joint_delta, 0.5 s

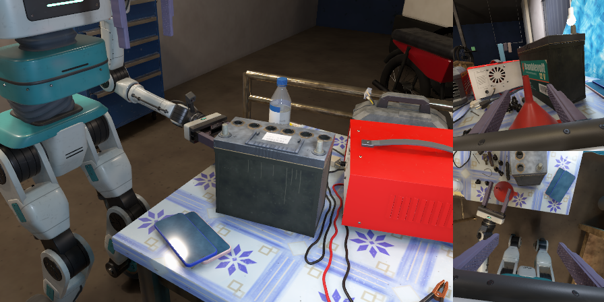R joints 115 6 -85 89 -65 98 -94, 371 38 385, 0 0 -100, 0 -100 0, 128. L joints -18 1 2 97 -54 18 -126, 518 198 84, 97 -23 0, -23 -97 0, 80. Torso joints 355. Camera 1029 -608 590, -50 72 -48, 83 56 0

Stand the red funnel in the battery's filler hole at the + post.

L500501500500500500501435
